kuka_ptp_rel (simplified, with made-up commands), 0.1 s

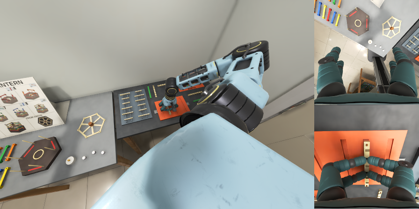R joints 16 90 -56 122 66 -57 -19, 301 -373 817, 0 0 -100, 52 86 0, 1, tips 19 -8 108, 19 9 108, -19 9 109, -19 -8 108. L joints 98 40 -70 76 -90 115 -53, 533 249 1180, 0 0 -100, 0 -100 0, 112, tips 19 66 131, 19 -66 131, -19 -66 131, -19 66 131. Torso joints 743. Base. Head -47 57. Camera 102 -52 1430, 38 -40 -84, -73 -69 0

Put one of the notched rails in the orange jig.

R: PTP_REL {A1 -0.15, A2 -0.21, A3 -0.13, A4 -0.17, A5 -0.25, A6 0.14, A7 -0.21}
R: GRIP(0.0)
